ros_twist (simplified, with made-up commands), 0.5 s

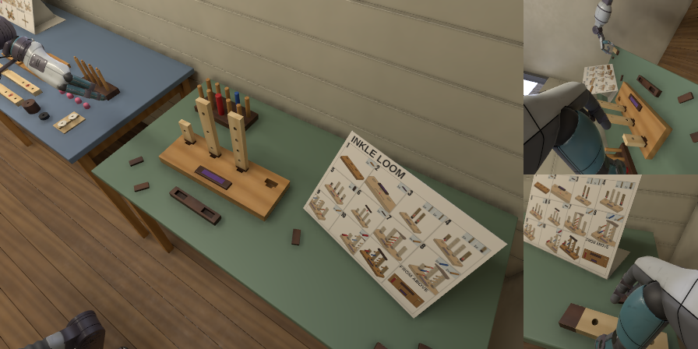R 805 -652 837, -9 43 -90, 98 20 0, 38, tips 21 18 153, 22 98 155, 9 54 93. L 612 429 1080, 58 0 -81, -14 98 -10, 37, tips 21 -19 153, 21 -97 155, 9 -54 93. Base. Camera 545 -456 1637, 36 46 -81, 76 -65 -3

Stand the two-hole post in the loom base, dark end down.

right_twist: {linear: {x: -0.002, y: -0.009, z: -0.033}, angular: {x: -0.01, y: -0.01, z: -0.02}}
right_gripper: {position: 0.038}
right_thumb: {thumb_x: 0.000, thumb_y: 0.000, thumb_z: 0.000}
right_index: {index_x: 0.000, index_y: 0.000, index_z: 0.000}
right_middle: {middle_x: 0.000, middle_y: 0.000, middle_z: 0.000}
left_twist: {linear: {x: 0.000, y: 0.000, z: 0.000}, angular: {x: 0.00, y: 0.00, z: 0.00}}
left_gripper: {position: 0.037}
left_thumb: {thumb_x: 0.000, thumb_y: 0.000, thumb_z: 0.000}
left_index: {index_x: 0.000, index_y: 0.000, index_z: 0.000}
left_middle: {middle_x: 0.000, middle_y: 0.000, middle_z: 0.000}
cmd_vel: {linear: {x: 0.000, y: 0.000}, angular: {z: 0.000}}
